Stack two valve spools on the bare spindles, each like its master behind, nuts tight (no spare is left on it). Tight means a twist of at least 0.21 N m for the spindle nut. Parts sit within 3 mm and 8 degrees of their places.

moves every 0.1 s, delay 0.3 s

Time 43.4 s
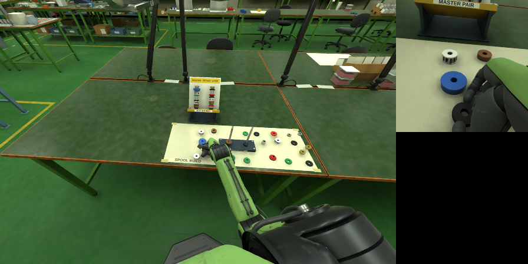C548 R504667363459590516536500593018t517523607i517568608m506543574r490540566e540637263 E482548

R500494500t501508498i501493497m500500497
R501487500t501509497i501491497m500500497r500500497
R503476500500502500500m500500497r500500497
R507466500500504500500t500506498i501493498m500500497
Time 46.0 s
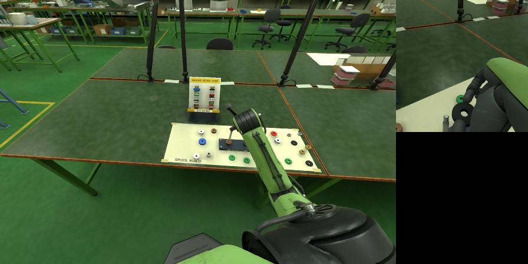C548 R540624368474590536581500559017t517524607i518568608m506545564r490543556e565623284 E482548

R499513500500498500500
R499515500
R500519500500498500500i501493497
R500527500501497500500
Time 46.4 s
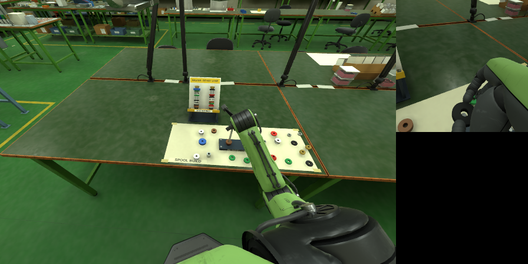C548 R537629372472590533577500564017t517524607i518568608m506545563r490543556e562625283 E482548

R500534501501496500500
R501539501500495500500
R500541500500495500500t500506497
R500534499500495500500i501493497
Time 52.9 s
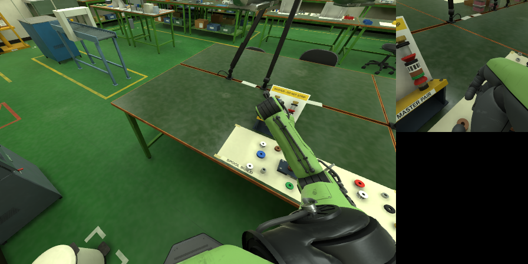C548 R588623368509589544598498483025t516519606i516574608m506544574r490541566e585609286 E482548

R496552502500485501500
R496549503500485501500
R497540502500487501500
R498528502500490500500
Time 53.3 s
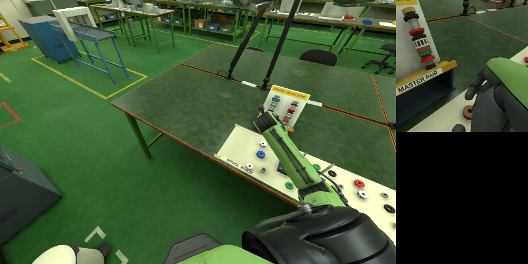C548 R587643369501590544600499499025t516519606i516574608m506544574r490541566e585614277 E482548

R499514501500494500500
hold
R499501500
hold
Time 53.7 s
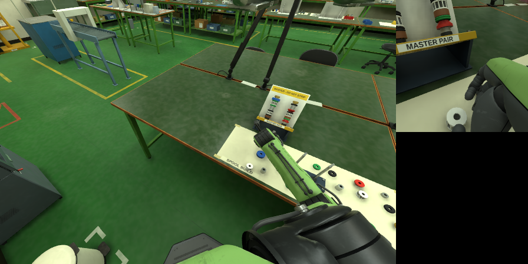C548 R586659370493590543599500516025t516519606i516574608m506544574r490541566e584617272 E482548

R501501500
R503504503500498500500
R504509505500497500500
R503510505500497500500
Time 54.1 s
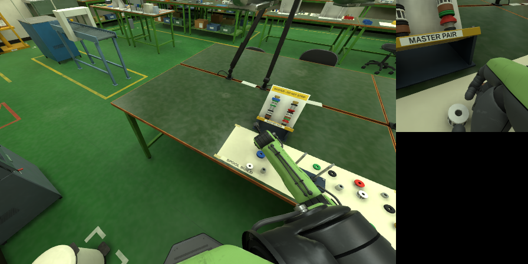C548 R585659370492590543599500517025t516519606i516574608m506544574r490541566e584617272 E482548

R502509503500497500500t501504500i501496500
R501506502500497500500i501495500
R500505501500498500500i501495500
Rt500502500i500495500
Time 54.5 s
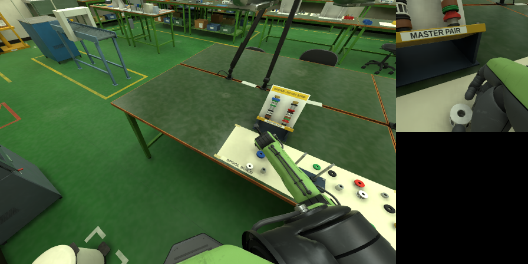C548 R587663371491590543598500521025t516519606i516574608m506544574r490541566e583617272 E482548

R500500501500499500500t500503500i500495500
Ri500495500
Rt500500499i501498499
Rt500504498i501495497m500500498r500500498
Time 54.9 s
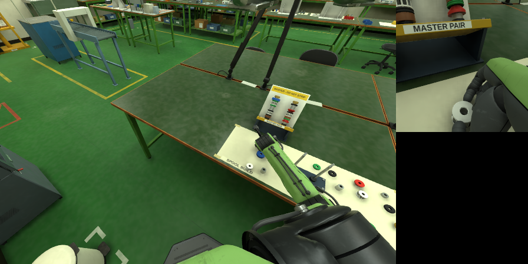C548 R587665372490590542597500523018t517523606i517568608m506544574r490541566e583618272 E482548

R500499499t500508497i501492496m500500497r500500497
R500494499500502500500m500500497
R498486499500505500500t501509497i502490496m500500497r500500497
R491474497500506500500m500500497r500500497
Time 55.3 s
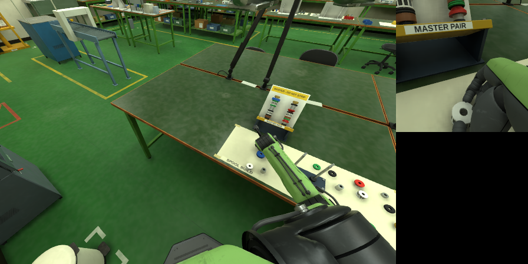C548 R587665372490590542597500524016t517524606i518566608m506544573r490541565e583618272 E482548

R484464494500505500500m500500497
R475460492m500500497r500500497
R468460490500498500500
R465462489500495500500m500500497r500501497
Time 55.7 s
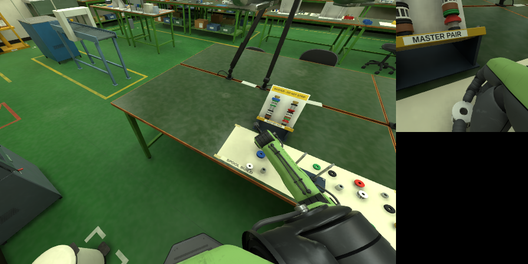C548 R585658371492590543598500518015t517525607i518567608m506544570r490541562e584617273 E482548

R464462490500493500500
R463462489499492500500m500500497r500501498
R464463488499491500500
R468467490500491500500m500501498r500501498
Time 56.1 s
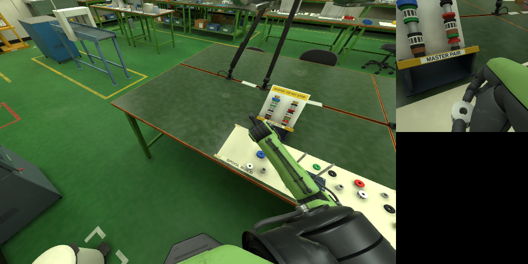C548 R573641367492590543598499520015t518525607i518567608m506544566r490541559e583617275 E482548

R474473493500492501500
R485485496
hold
R499500500
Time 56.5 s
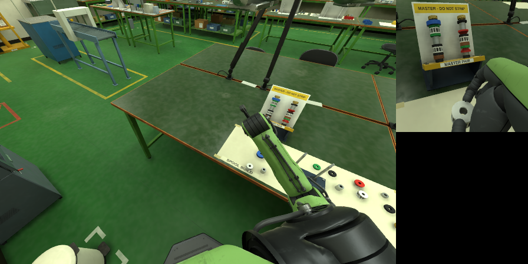C548 R557624362486590542594500533015t518525607i518567608m506545563r490542556e577618281 E482548

hold
hold
B500500492
B500500477
R501500500 B500500461
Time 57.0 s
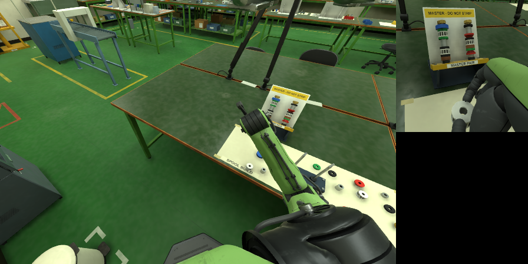C548 R555621361484590541594500535016t518525607i518567608m506545563r490543555e576619282 E482548

B500500448
B500500438
B500500432
R501499499 B500500431
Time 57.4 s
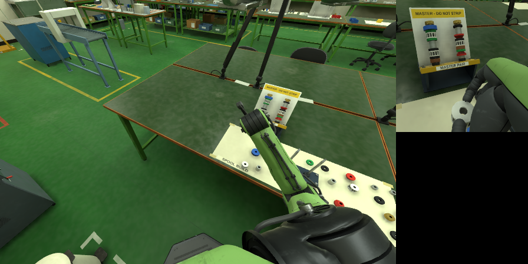C548 R555621361484590541594500535016t518525607i518567608m506545563r490543555e577618280 E482548

B500500434
B500500441
R499500500 B500500452
B500500466
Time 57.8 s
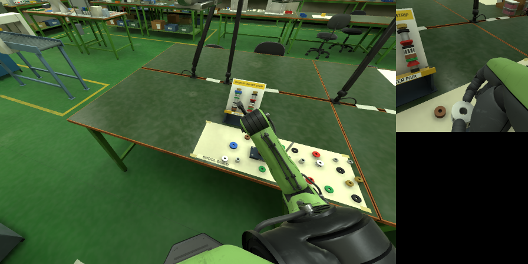C548 R555621361485590541594500535016t518525607i518567608m506545563r490543555e577618280 E482548

B500500482
hold
R499500501
hold
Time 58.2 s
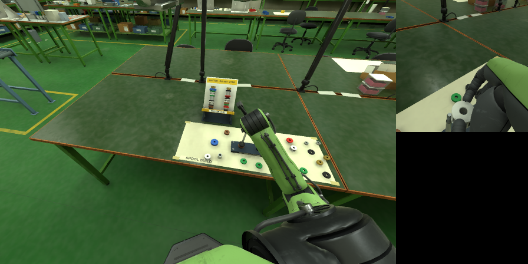C548 R555621361484590541594500535016t518525607i518567608m506545563r490543555e576619282 E482548

hold
hold
R496502508500497500500
R493505515500494500500
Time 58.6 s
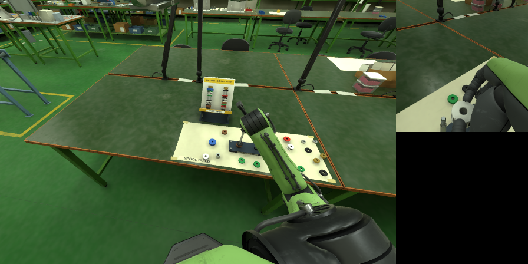C548 R554621361484590541594500535016t518525607i518567608m506545563r490543555e576619282 E482548

R493507515500494500500
R495509510500495500500
R497510505500496500500
R499512501500497500500
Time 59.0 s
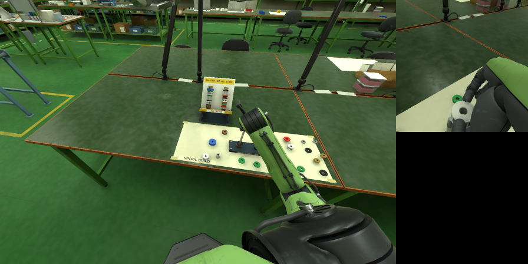C548 R553623365482590540592500540016t518525607i518567608m506545563r490543555e573620283 E482548

R500514500500498500500
R500517500500497500500
R499524500500496500500
R499531500500495500500
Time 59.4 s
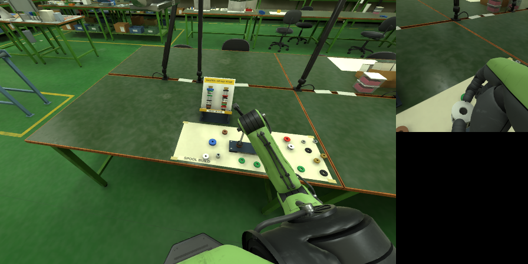C548 R552627367480590539589500545016t518525607i518567608m506545563r490543555e572621282 E482548

R498536500500493500500
R498539500501492500500
R499533500501493500500
R500524500500495500500t500506498i501491497
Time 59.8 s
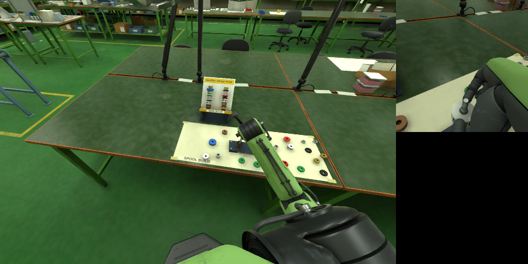C548 R551637367478590537587500550016t518526607i518567608m506545563r490543555e573623276 E482548

R500514500t500502499i500497499
R500506500t500499500i500501500
Rt500498500i500502500
Rt500496500i500503500
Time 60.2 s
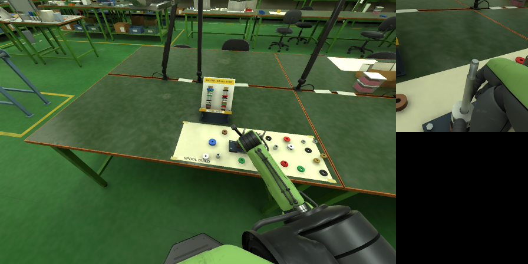C548 R551651367475590535581500558015t517526606i518567608m506545563r490543555e574625269 E482548

Rt500495500i500504500
Rt499495500i499505499m500499505r500498505
Rt499497500m500499506r500497506
R500499500m500500506r500497507
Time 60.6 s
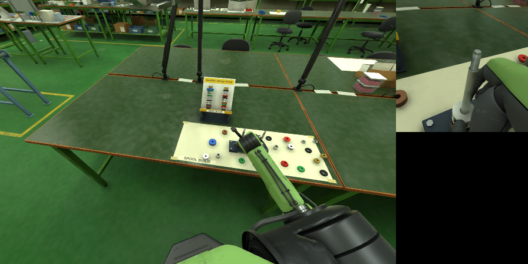C548 R551653367474590535581500559019t517524606i517570608m506545563r490543555e574625269 E482548

R500487500500502500500t500499500m500500506r500500506
R499471499501504499500i500501500m500500505
R498457500500506499500m500499504r500501503
R499450500500509500500
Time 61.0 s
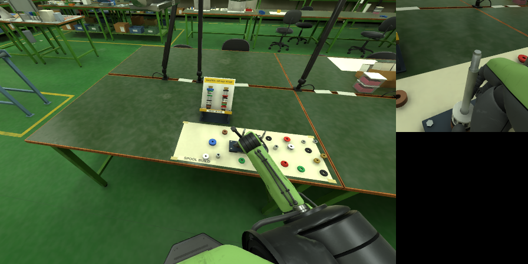C548 R551653367474590535581500559025t516519606i516575607m506544568r490540561e574625269 E482548

R500448501500509500500
R502450502499509500500
R515470510499511500500
R532497520498514500500
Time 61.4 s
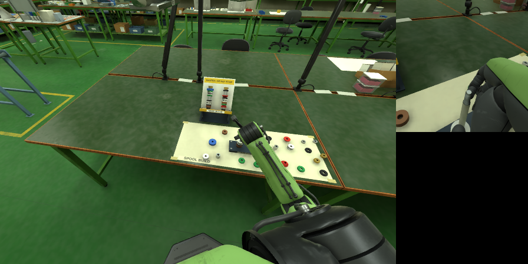C548 R551636367478590538586500551026t517519606i516575607m506543574r490540566e574623276 E482548

R543512524497516500500
R547515523498517500500
R549514519499517500500
R550514514500518500500
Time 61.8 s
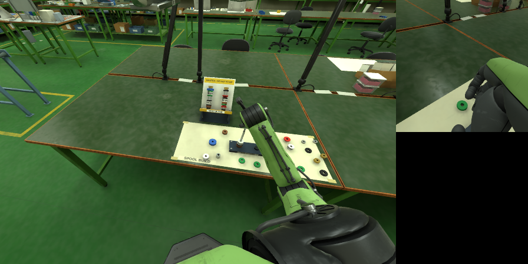C548 R560624373486591539595501532026t517519606i516575607m506543574r490540566e574616288 E482548

R551514509500518500500
R551515504500518500500
R550515500500518500500
R550516496500519500500
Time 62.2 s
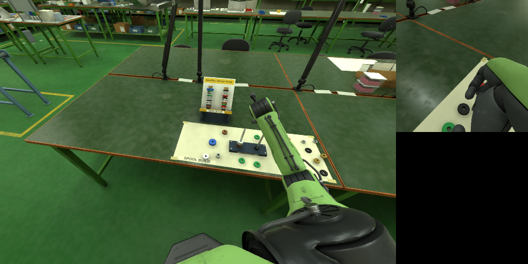C548 R582631381495592540600502507026t517519606i516575607m506543574r490540566e577610292 E482548

R549517492500519500500
R547520487500518499500
R545521484501517499500
R543523481501517499500
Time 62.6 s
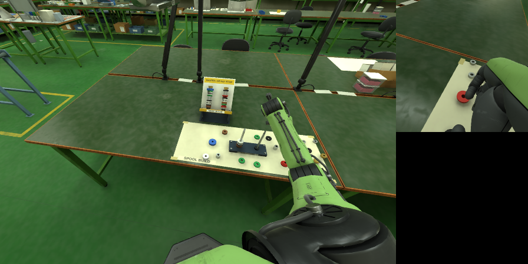C548 R601637382504592540598503483026t517519606i516575607m506543574r490540566e580607294 E482548

R541525478501516499500
R538527475501515498500
R538525474501513498500
R538522475501511498500
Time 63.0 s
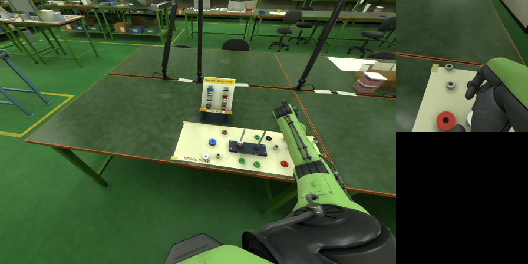C548 R621647375515591537590502457026t517519606i516575607m506543574r490540566e583604294 E482548

R533516479500508498500
R526511484500506499500
R515505491
R505501496500501499500
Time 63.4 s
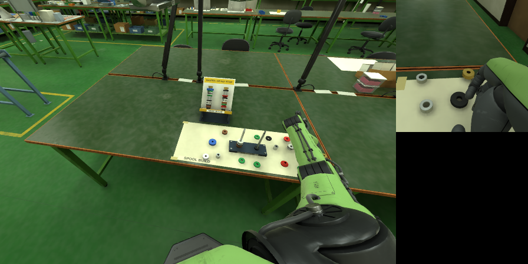C548 R639658365525590535580501440026t517519606i516575607m506543574r490540566e585603293 E482548

hold
hold
hold
hold
